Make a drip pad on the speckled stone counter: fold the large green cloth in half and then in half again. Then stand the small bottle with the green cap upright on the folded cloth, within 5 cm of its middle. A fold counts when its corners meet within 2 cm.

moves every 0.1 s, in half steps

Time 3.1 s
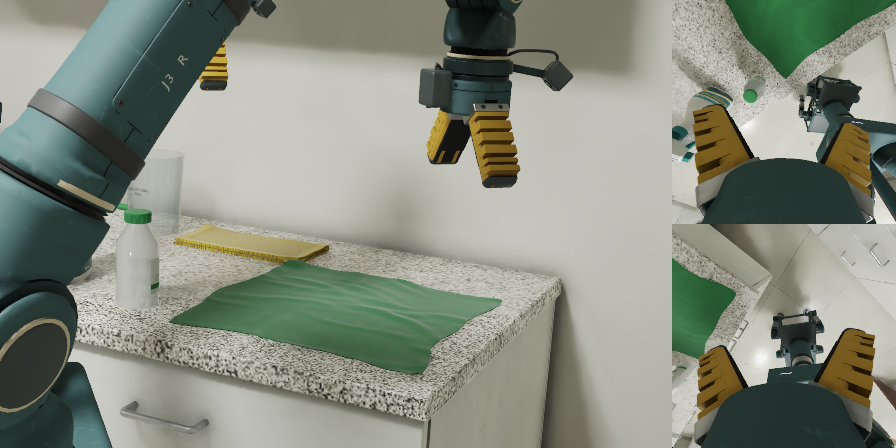C513 R536544526500600500534500406087e484483461 L457534609500600500533500406087e400473548

hold
R489514519500494500500 L518518513502494499500
R470536547502484499500 L546544533504484496500
R458552568501478497500 L563564549504478494500
R456558573501476497496 L567568553505476493497
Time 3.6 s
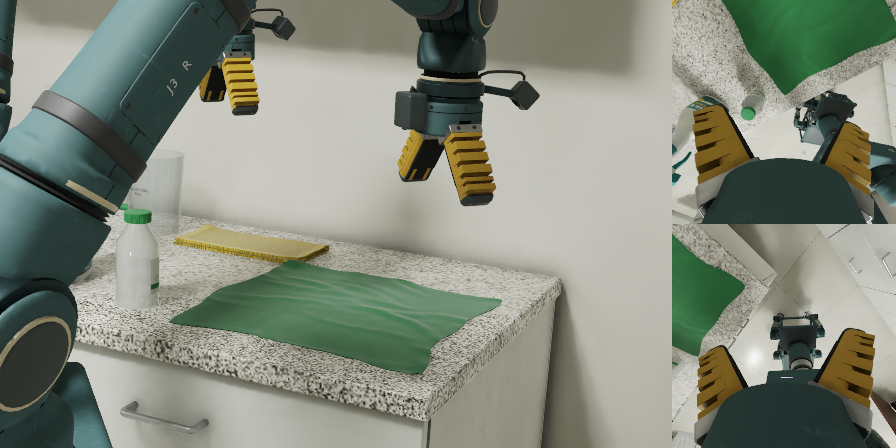C513 R529552537501600500545500411084e483485466 L467544616503600502545501410085e407475554

R457554571502478499500 L565564550508478494500
R456554569502478499500 L569564548508478494500
R456554569502476499500 L570566550505476493500
R455556572502476499500 L569568553505476493497
R455554572504476498500 L568566551507476492500
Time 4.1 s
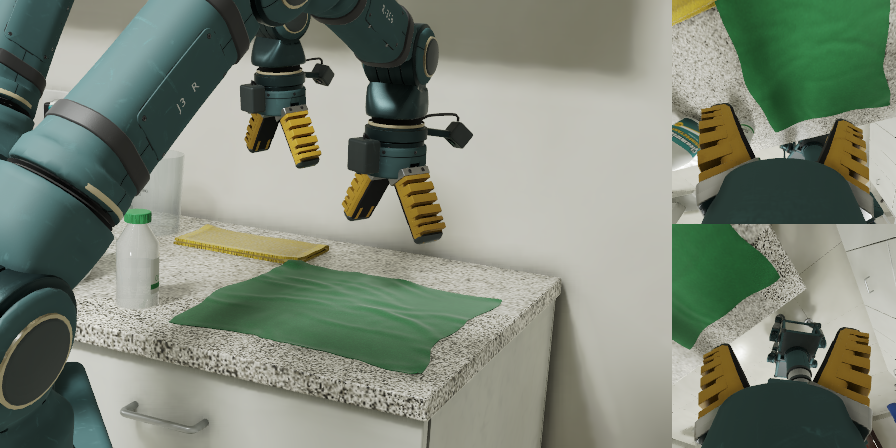C513 R517567556502600502563501422083e483493480 L485561630507599509563502422081e423484568

R456554569504478498497 L567564549507478492500
R455554570502478499500 L569566548507478492500
R455556570501478497500 L568566551507476492497
R456554569501476497495 L566566552508476494500
R458552568502476499500 L567564549508478494500
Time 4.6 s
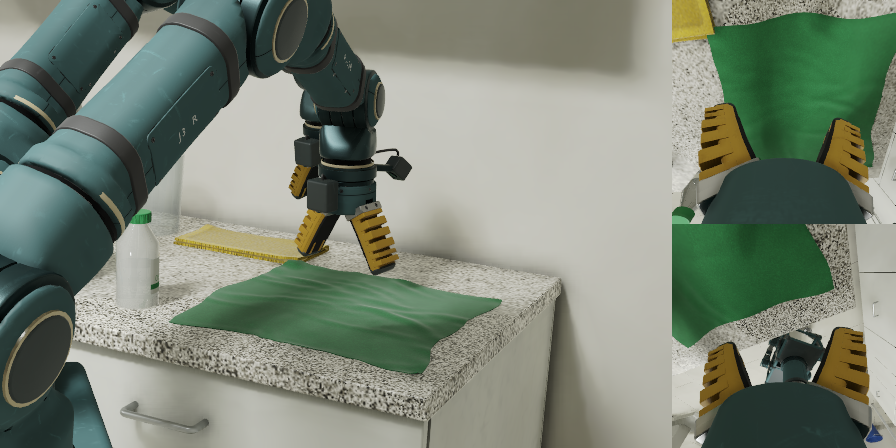C513 R505582574503600503578500438079e480505495 L503579643510598516578502438079e440499579

R458554568504478498500 L569564548507478492500
R457556571504478498500 L568566551507476492497
R455554570502478499500 L566564552507476492500
R456554569502476499500 L565564550507476492500
R467540550502482499497 L549548536506482495500
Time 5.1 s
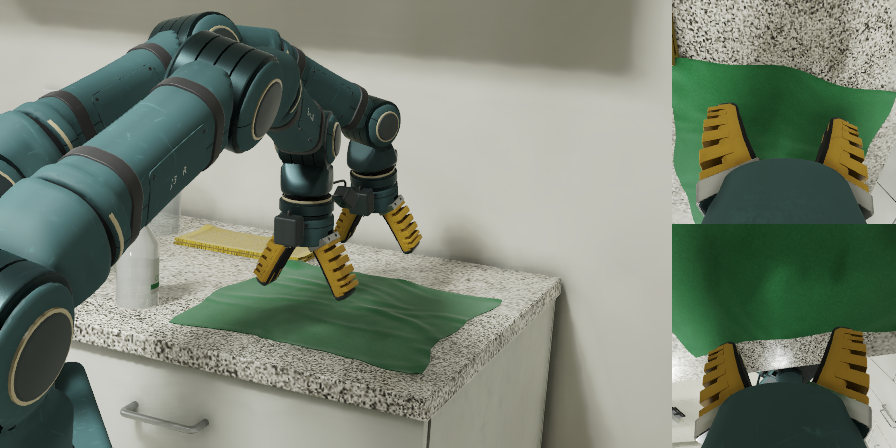C513 R494595592503600505589500455079e474525510 L520595655512597523589500454077e458523585

R488518520 L522522516
R496500502
R499498498502500499500
hold
hold
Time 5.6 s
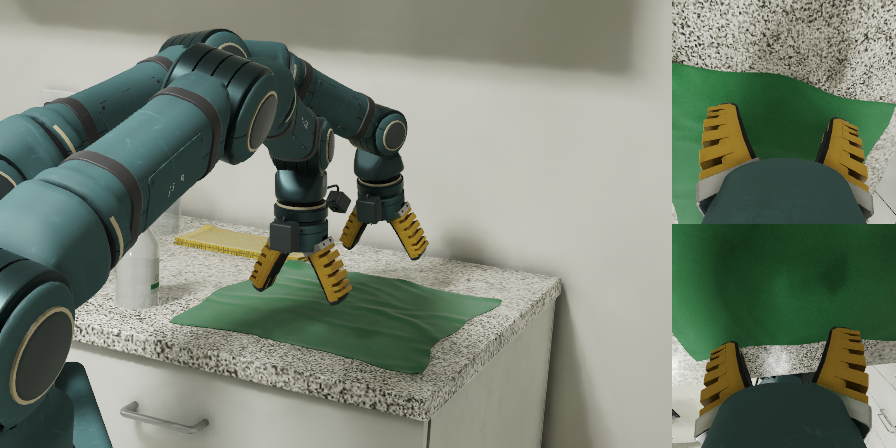C513 R492598594503600506590500457076e473528511 L522598657512596525590500457077e461527586

hold
hold
hold
R503504501 L501504502
R504522500 L504522500502500499500
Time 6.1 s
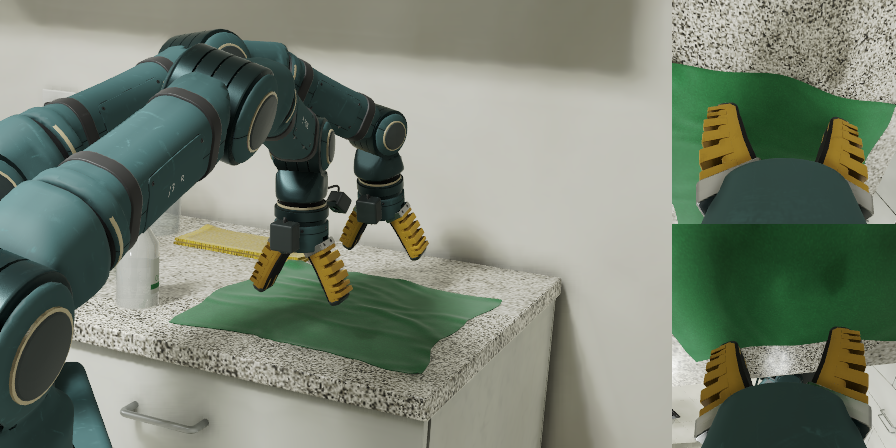C513 R493598594503600506590500457076e473528512 L522598657512596525590500457077e461528586

R504544500 L506542499504502498500
R504552500 L506550499
R505544502 L504544500502500499500
R504532500 L503530501
R502524499 L502524499502500499500
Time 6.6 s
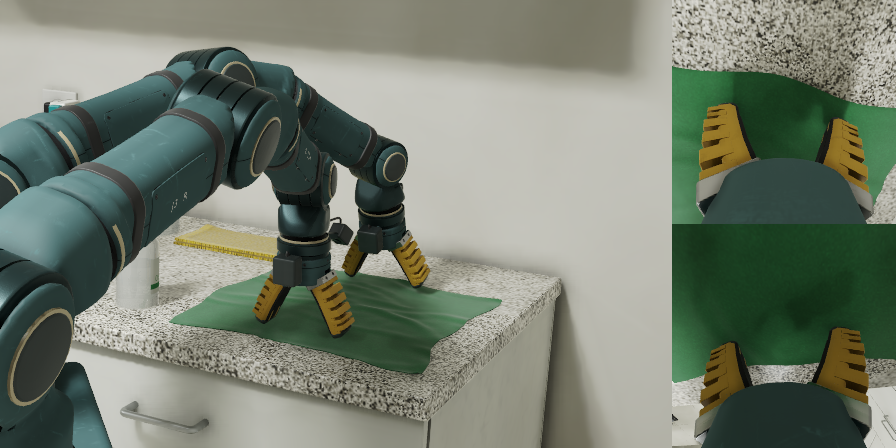C513 R494609594503600506590500457076e474534513 L524609657513595527590500457077e463533586

R500514500 L500512500
hold
hold
L502500499
R500500500500500500496 L502502499500500500496
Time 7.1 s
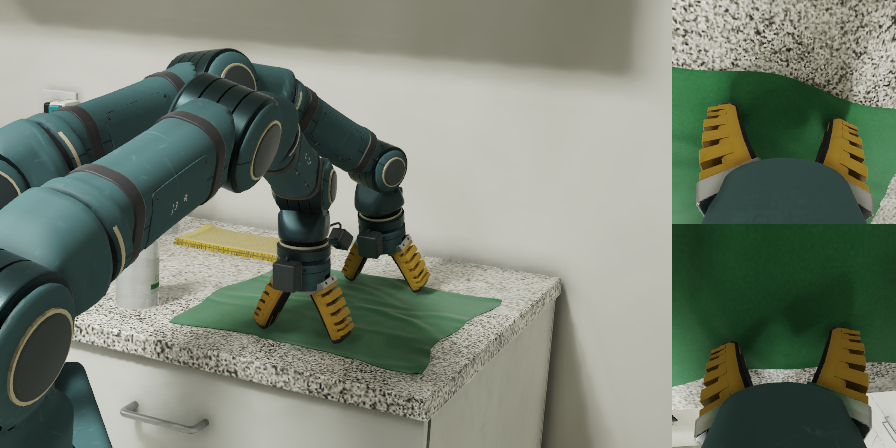C513 R494611594503600506590500457076e474535513 L524610657513595528590500457077e463533587

R499502498 L500502500
R499504498500500500492 L500502500500500500492
R499502498 L499502498
R499500498500500500492 L498500496500500500488
R498498496
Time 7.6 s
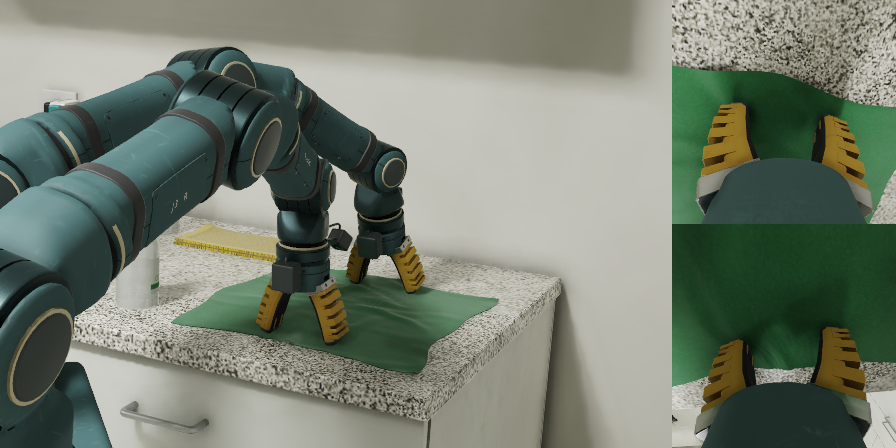C513 R493611594503600506590500457066e474534513 L524610656513595528590500457065e463533586

R498502496500500500490 L499502498500500500490
R499504498500500500490 L499502498500500500490
R499508498500500500490 L499506498498500501490
R499506498500500500490 L499506498498500501490
R499506498498500501490 L499506498500500500490
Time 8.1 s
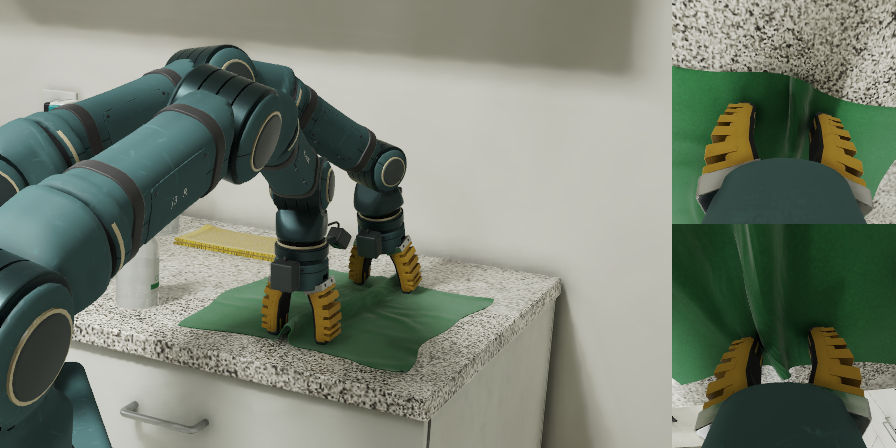C513 R493610593503600507590500457046e474533513 L523610656513595528590500457056e463532586

R498506496498500501490 L499506498
R499506498500500500490 L497508499500500500490
R499506498 L497510499498500501490
R499506498500500500490 L498510496498500501490
R499508498 L498510496498500501490
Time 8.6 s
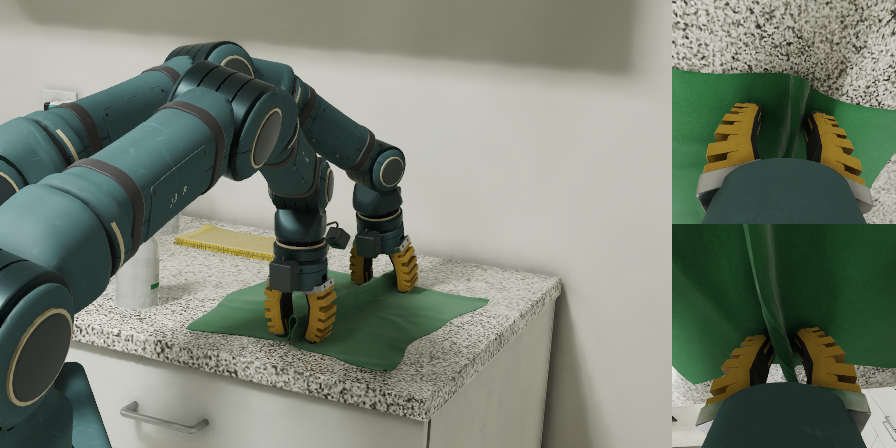C513 R493610593503600507590500457026e474532512 L523610655514595528590500457044e462531586

R500508496498500501490
R500506496498500501490 L499510498500500500490
R499506498500502500491 L498510496500500500490
R499506498500502500491 L498510496500500500490
R499508498500500500491 L499512498498500501490
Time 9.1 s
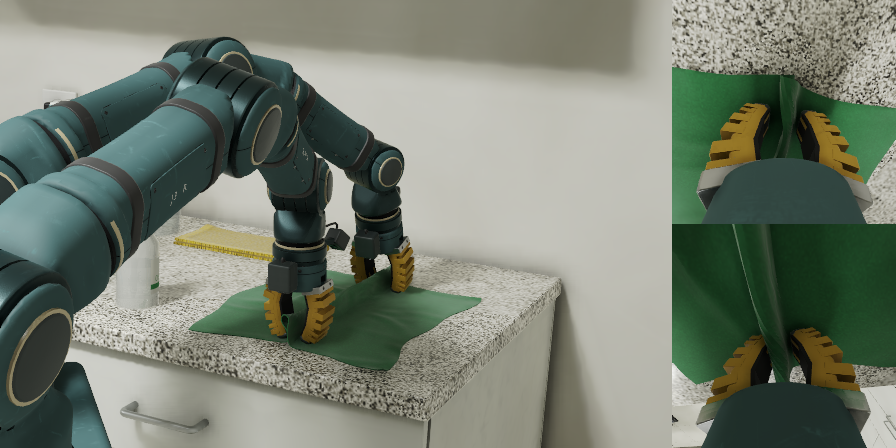C513 R493610592503600507590500456017e474531512 L523610655514595528590500456033e462530586

R499508498 L499510498498500501490
R498508496 L498510496498500501490
L499510498500500500490
L500510500500500500490
R500506500498500501495 L500510500499500503490
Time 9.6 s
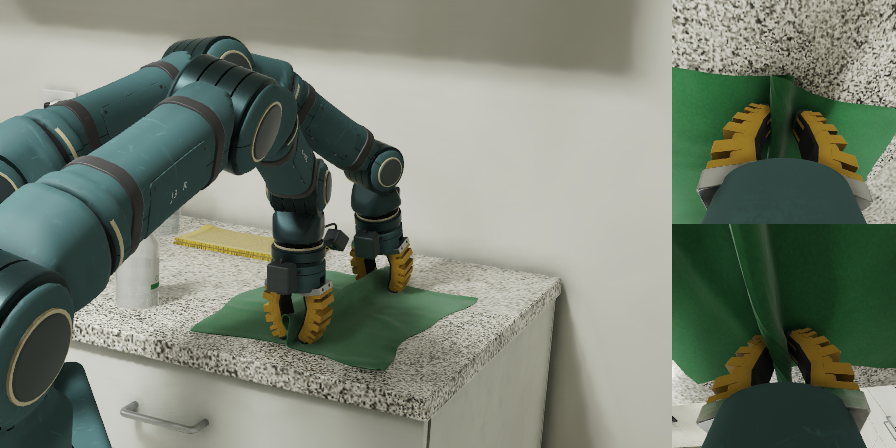C513 R492610592503600507590500457010e474530512 L523610655514595528590500456024e462529586

R500506500498500501495
R500506500500500500495 L500510500500500500500
R500506500
hold
L500510500498500501490
